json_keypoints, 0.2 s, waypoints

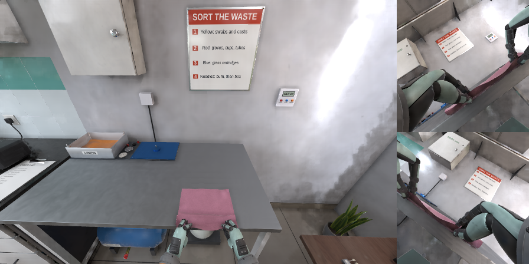R 376 -94 16, 73 32 -60, 63 4 78, 0, tips 13 29 105, 18 42 105, 3 43 107. L 375 47 15, 74 -29 -61, -63 3 -78, 0, tips 13 -31 106, 19 -42 106, 1 -43 107. Base. Head 1 27. Camera 106 2 599, 87 2 -49, 2 -100 0
{"right": {"points": [288.4, -132.2, 88.4, 369.9, -94.6, 8.1, 382.7, -93.9, 24.0], "thumb": [12.5, 29.0, 104.8], "index": [18.3, 41.6, 105.3], "middle": [3.1, 42.5, 106.5]}, "left": {"points": [286.6, 82.1, 87.8, 369.1, 47.7, 7.2, 381.6, 47.1, 22.7], "thumb": [12.8, -31.3, 106.4], "index": [19.2, -42.4, 105.7], "middle": [0.9, -43.1, 107.2]}, "base": [0.0, 0.0, 0.000], "head": [0.025, 0.473]}

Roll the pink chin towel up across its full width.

{"right": {"points": [290.6, -131.4, 90.7, 370.4, -94.6, 8.4, 383.4, -94.0, 23.6], "thumb": [14.5, 48.6, 97.0], "index": [16.3, 29.9, 100.1], "middle": [4.0, 33.6, 101.8]}, "left": {"points": [288.8, 82.2, 89.7, 369.5, 47.7, 7.3, 382.4, 47.1, 22.6], "thumb": [14.4, -58.0, 96.4], "index": [15.4, -26.1, 97.8], "middle": [4.0, -32.5, 101.8]}, "base": [0.0, -0.2, 0.000], "head": [0.027, 0.474]}
